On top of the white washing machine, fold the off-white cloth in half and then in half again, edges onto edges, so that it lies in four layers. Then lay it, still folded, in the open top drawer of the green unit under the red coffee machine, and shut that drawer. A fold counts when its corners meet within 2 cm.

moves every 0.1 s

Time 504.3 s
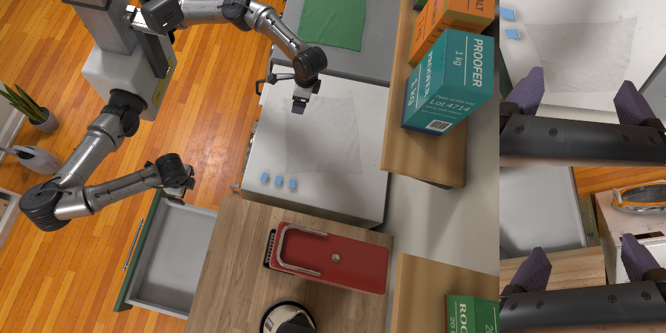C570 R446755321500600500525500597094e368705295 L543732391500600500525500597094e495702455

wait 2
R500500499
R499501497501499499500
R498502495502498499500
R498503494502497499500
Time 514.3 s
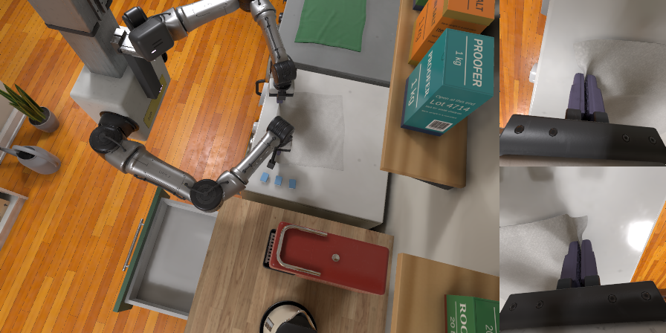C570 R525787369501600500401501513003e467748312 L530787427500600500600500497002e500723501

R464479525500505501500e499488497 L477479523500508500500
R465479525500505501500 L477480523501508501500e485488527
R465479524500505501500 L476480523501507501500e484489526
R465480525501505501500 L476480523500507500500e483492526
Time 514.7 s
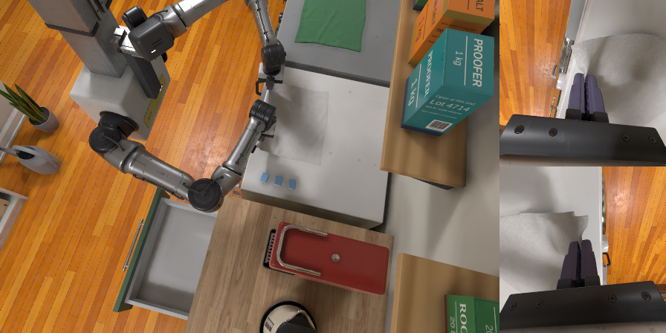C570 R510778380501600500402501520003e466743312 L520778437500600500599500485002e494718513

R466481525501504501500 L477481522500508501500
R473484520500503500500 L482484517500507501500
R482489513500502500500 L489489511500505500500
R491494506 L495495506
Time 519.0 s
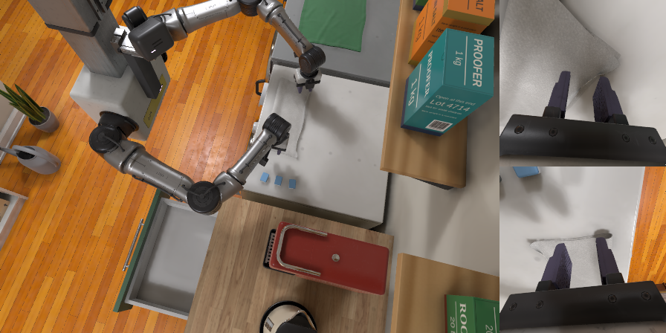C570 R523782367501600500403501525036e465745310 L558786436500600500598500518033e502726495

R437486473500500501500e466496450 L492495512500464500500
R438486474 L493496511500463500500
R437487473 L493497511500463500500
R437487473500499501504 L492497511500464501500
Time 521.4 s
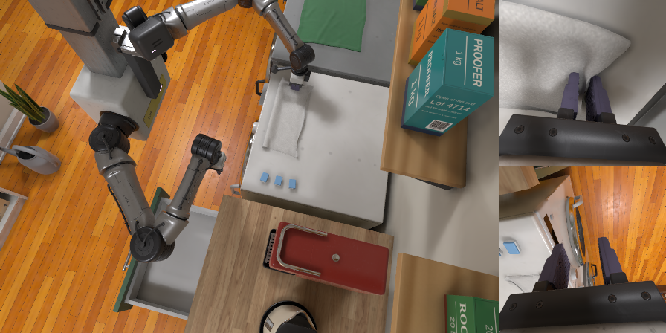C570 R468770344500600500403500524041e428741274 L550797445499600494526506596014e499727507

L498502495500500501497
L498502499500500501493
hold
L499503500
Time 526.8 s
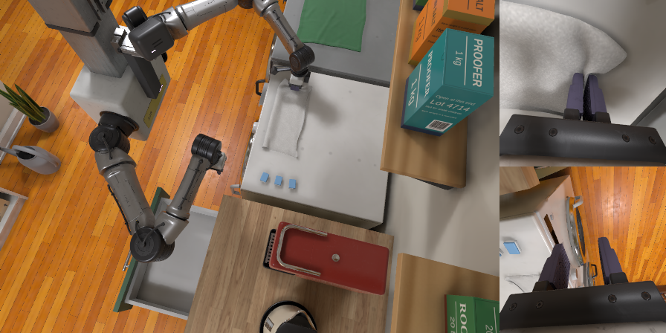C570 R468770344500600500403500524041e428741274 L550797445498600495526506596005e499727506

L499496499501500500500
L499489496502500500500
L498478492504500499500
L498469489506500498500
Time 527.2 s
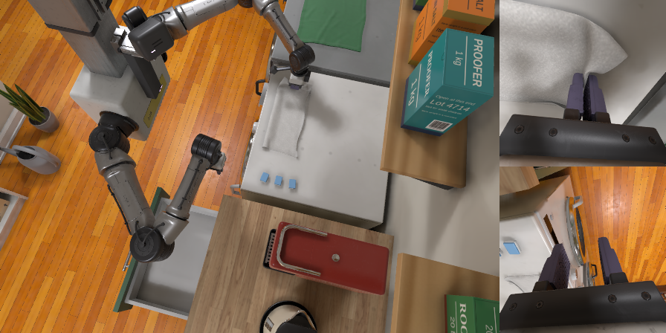C570 R468770344500600500403500524041e428741274 L549790442499600499526501597005e499725504

L496462482507500498500e501474480
L494460476508500498500
L492463469510500498500
L491467464511500497500
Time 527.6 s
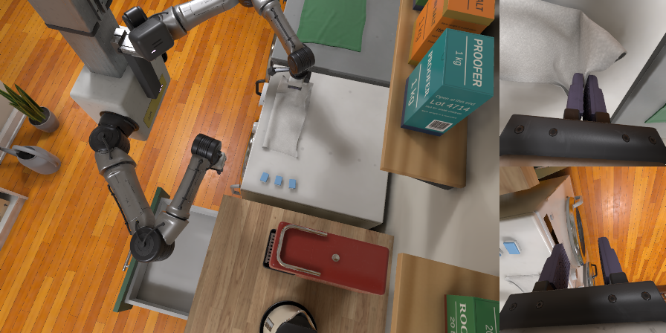C570 R468770344500600500403500524041e428741274 L546774431503599512526487596005e500714494

L490473459512500497500
L490480459511500497500e501482450
L491486466509500498500
L494490477506500499500
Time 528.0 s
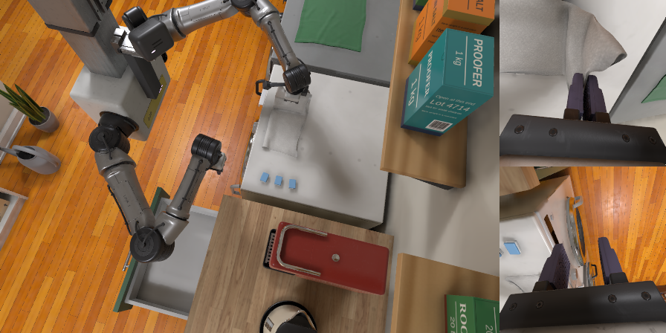C570 R468770344500600500403500525041e428741274 L542766415507596527525472593005e500706474

L497495489503500499500
hold
hold
hold
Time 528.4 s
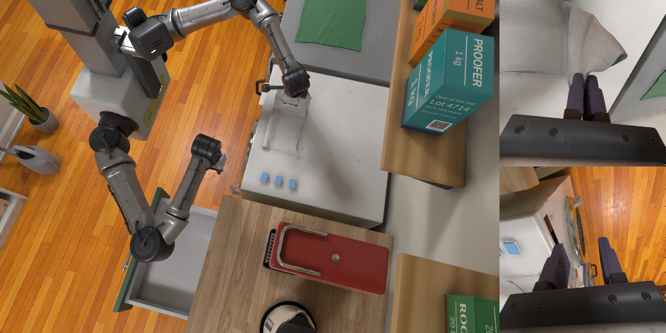C570 R468770344500600500403500524041e428741274 L542765414507596529525470592005e500706471

hold
hold
hold
hold
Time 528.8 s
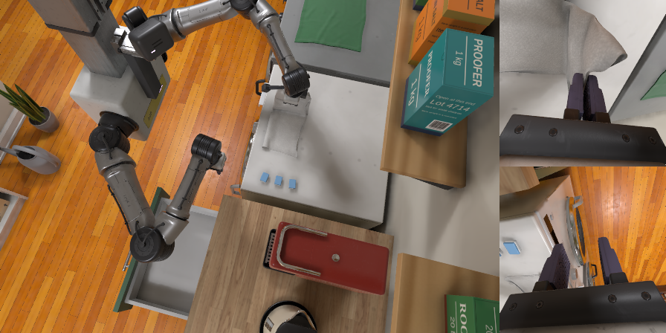C570 R468770344500600500403500524041e428741274 L542765414507596528525471592005e500706471

L498502492502500500500
L496505483504500499500
L493509472506500498500
L490512464508500498500e498506455
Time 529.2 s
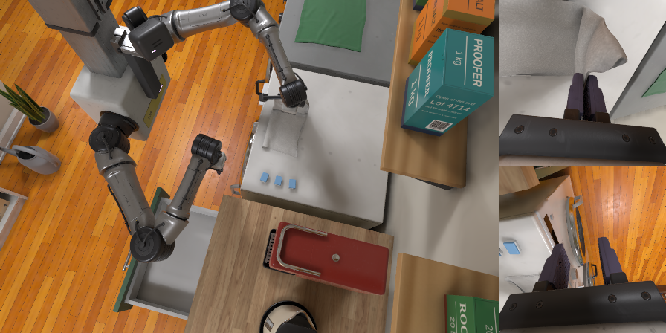C570 R468770344500600500403500524041e428741274 L539768405509593535524464590005e500707463

L489514459509501498500e495508448
L489515458509501497500
L490519462509500497500
L491523467508500498500
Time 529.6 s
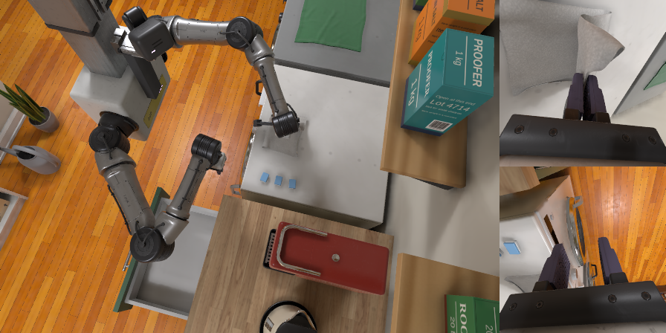C570 R468770344500600500403500524041e428741274 L535775388512587547523451584005e497713440

L492526472507500498500
L493527475507500498500
L495525480505500498500
L496521484503501499500
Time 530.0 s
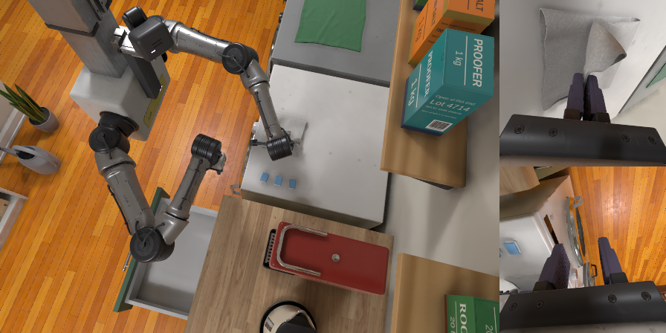C570 R468770344500600500403500524041e428741274 L532785378514583554522444580005e493724425

L497516488e493513483
L497513491
L498510494
L499507496500500500520
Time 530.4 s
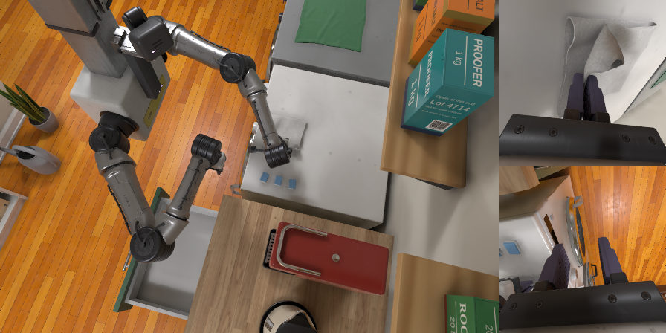C570 R468770344500600500403500524041e428741274 L531792374515582555522443579005e491729420

L500503498
hold
hold
hold
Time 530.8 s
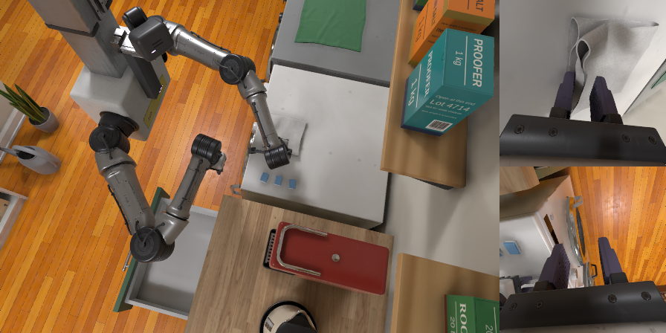C570 R468770344500600500403500524041e428741274 L531792374515582555522443579025e491730419

hold
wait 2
L499495495497500500500
L498490491494500501500
L497481487489500503500
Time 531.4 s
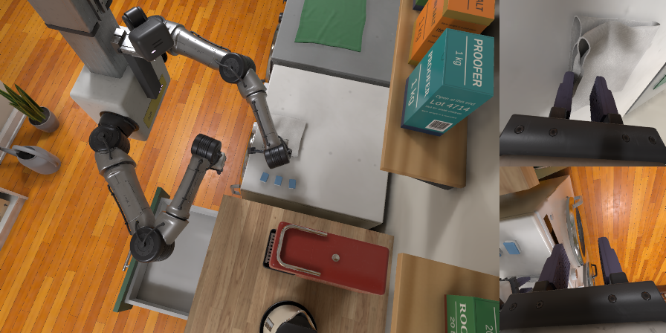C570 R468770344500600500403500524041e428741274 L530791372515584553522445581025e491729419

L497474487485500505507
L498468498480501506500
L498466513478502506518
L496474534483505505500
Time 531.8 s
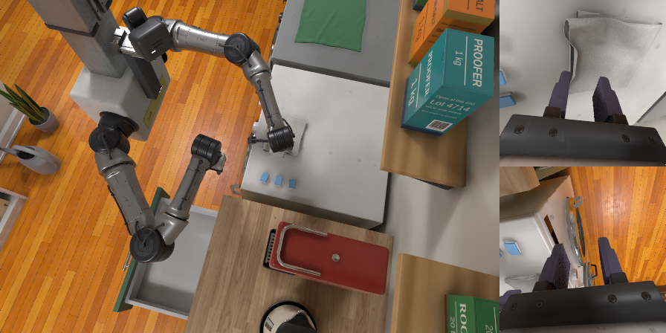C570 R468770344500600500403500525041e428741274 L529777371508596527527472592037e496718434

R501500502 L493485550489509505516
R508501508 L490494560494511504500e512486575
R519502516 L489497565496512503512e505488575
R533504528 L490498568497512503500e499492575
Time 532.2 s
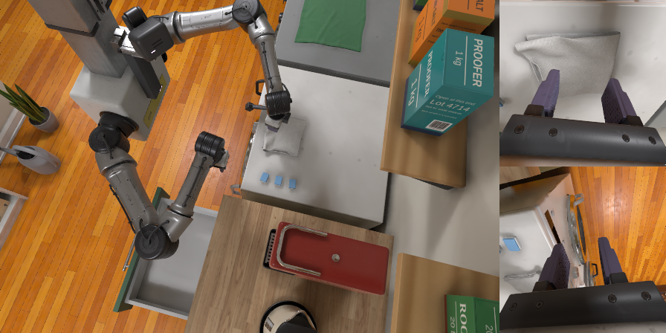C570 R470770346500600500403500524041e433741277 L526773391506599515540484590058e502711466

R543506538500501500500 L490498568497512503512e494497574
R548506543 L490498567497512503500e489501574
R549506544 L489498567497512503513e484505572
R549507544 L489498567497512503500e479508570
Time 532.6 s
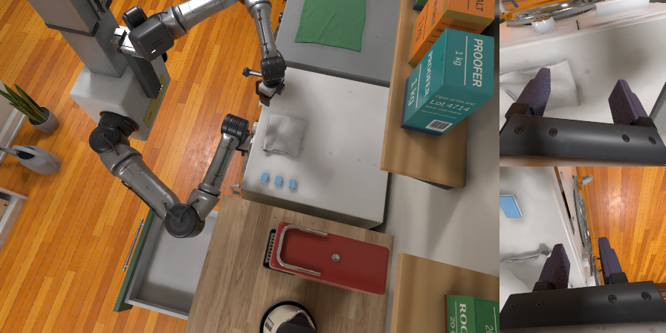C570 R492773365499600500403500525041e454742294 L521771424504600507558492581083e497711498

R549507542500501499500 L489499567497512503511e473511569
R547509538 L489499566497512503500e469514564
R545511533 L489499562497512503500e466517559
R542514528 L491499549498509502500e471515544
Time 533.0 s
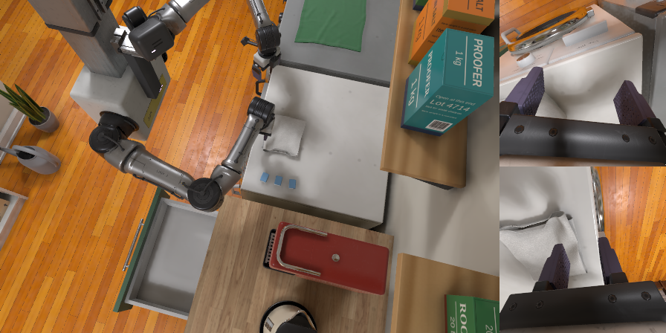C570 R510776379500600500403500526041e468742314 L518770448502600502571497571094e485717526

R539515523 L494499533499506502500e479509528
R531512516 L498499516e490505513
R522508511 L499500505e497502504
R511504505 L499501500500500500500
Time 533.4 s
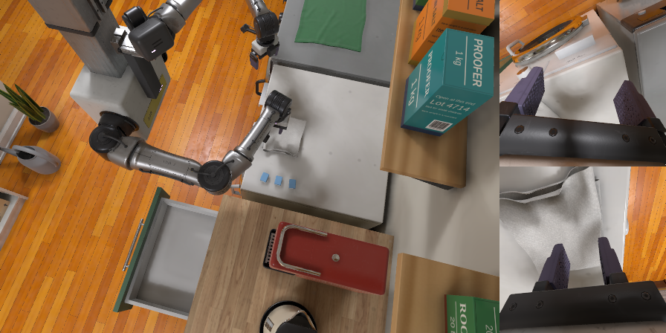C570 R526782389500600500403500526041e473744327 L516770461500600500576500565094e479720534

hold
hold
hold
R498501490
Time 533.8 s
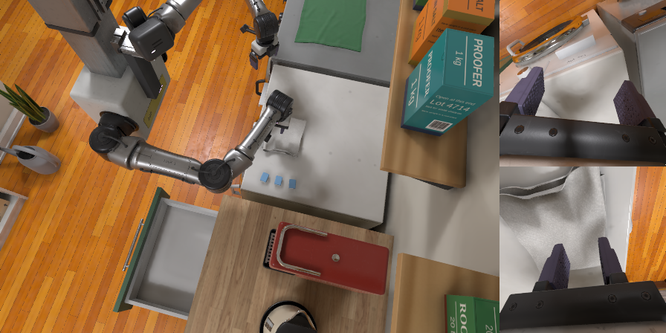C570 R526782389500600500403500526041e473744328 L515770461500600500576500565094e479720534

R496501479500501500500
R492502464
R490503454500501501500e483500461
R489507453500501501500
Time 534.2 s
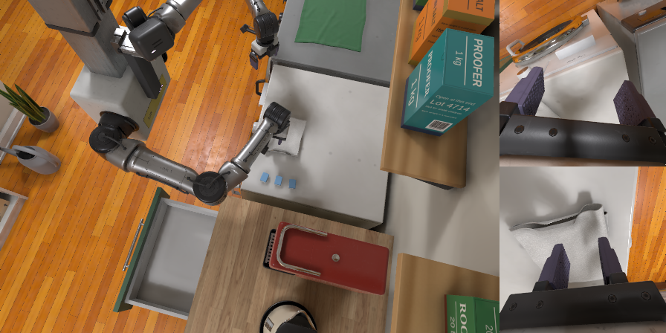C570 R523783375500600500404500527041e468745315 L515770461500600500576500565094e479720534

R491510459500501500500
R493517470
R496521482
R498522493
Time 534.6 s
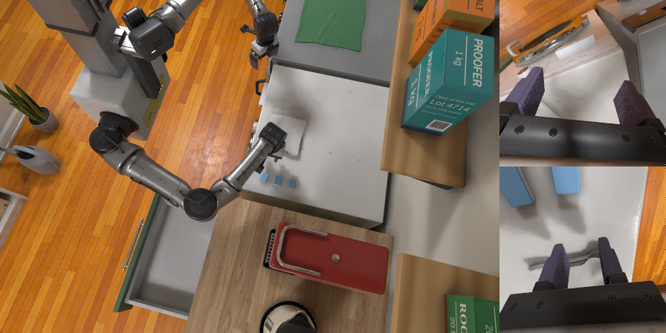C570 R520790362500600500404500528041e462749304 L515770461500600500576500565094e479720534

R500519500
R501512505
R502506509
R503502510
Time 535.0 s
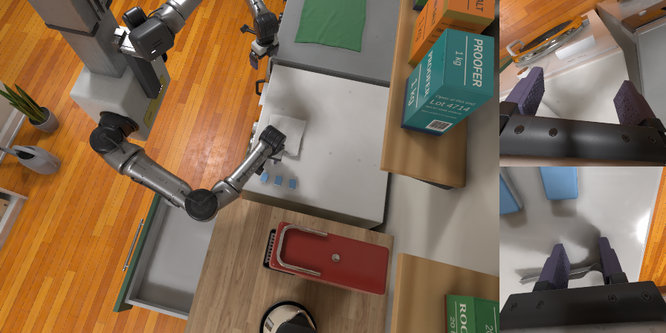C570 R520796363500600500404500528041e462752306 L515770461500600500576500565094e479720534

R503501510
R502501508
R501500505
R501500503
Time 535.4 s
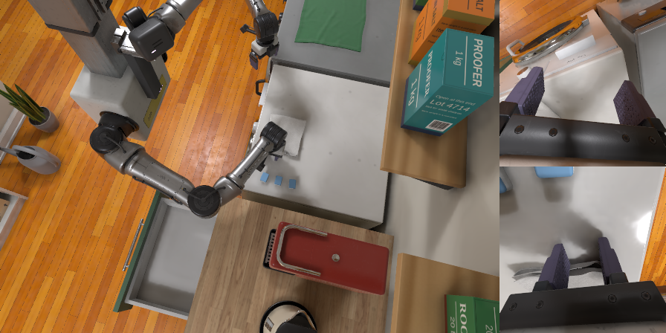C570 R521796367500600500404500528041e464752308 L515770461500600500576500565094e479720534

hold
R500500500
hold
hold
R499497498
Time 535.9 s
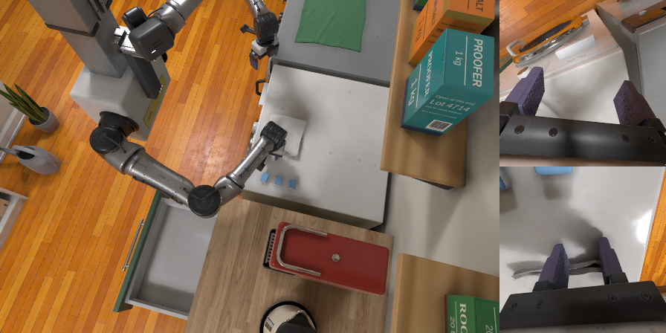C570 R521796367500600500404500528041e464752309 L515770461500600500576500565094e479720534

R499492497
R500481498
R501473503
R505474517e509485514
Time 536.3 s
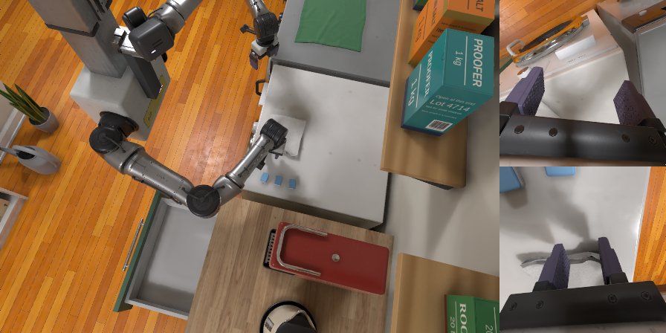C570 R521789367500600500404500528041e464749308 L515770461500600500576500565094e479720534

R508481531e515485526
R510491542
R511500545
R509503537500499500500
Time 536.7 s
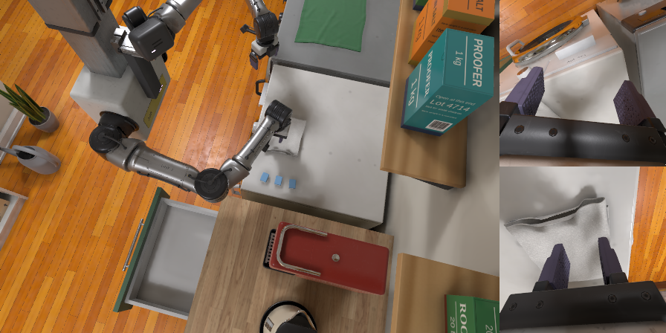C570 R526784383500600500404500528041e471745322 L515770461500600500576500565094e479720534

R506503525
R503502512
hold
hold
